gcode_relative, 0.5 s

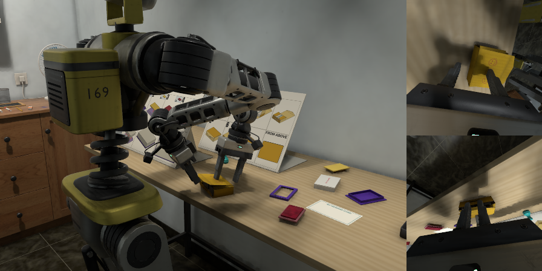R 253 31 54, 46 -12 -88, 26 97 0, 16. L 358 3 39, -29 8 -96, -92 25 30, 60. Base. Camera -330 -755 461, 60 76 -27, 78 -62 -1

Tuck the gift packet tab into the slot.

T1 G91 G1 X-1.6 Y0.1 Z2.9 A0.1 B0.1 C-0.2 S16.0
T2 G91 G1 X-2.5 Y-0.3 Z-0.6 A-0.1 B-0.2 C-0.3 S59.7
